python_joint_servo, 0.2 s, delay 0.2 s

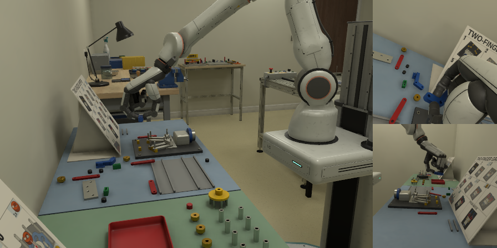R joints 30 11 115 27 25 -45, 599 -229 966, 2 8 -100, 96 -29 0, 1, tips 24 51 154, 26 82 156, 9 64 89, -15 61 79, -31 60 73. Torso joints 505. Base. Camera 765 870 1264, -28 -92 -28, -96 29 -2
arm.servo_j([0.524, 0.192, 2.009, 0.468, 0.434, -0.792])
arm.gripper.move(0.001)
arm.move_thumb(0.024, 0.051, 0.154)
arm.move_index(0.026, 0.082, 0.156)
arm.move_middle(0.009, 0.064, 0.089)
arm.move_ring(-0.015, 0.061, 0.079)
arm.move_little(-0.031, 0.060, 0.073)
torso.move(0.505)
base.move(0.000, 0.000, 0.000)

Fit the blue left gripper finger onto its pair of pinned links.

arm.servo_j([0.668, 0.256, 1.908, 0.605, 0.777, -1.454])
arm.move_thumb(0.027, 0.067, 0.146)
arm.move_index(0.029, 0.067, 0.149)
arm.move_ring(-0.015, 0.062, 0.079)
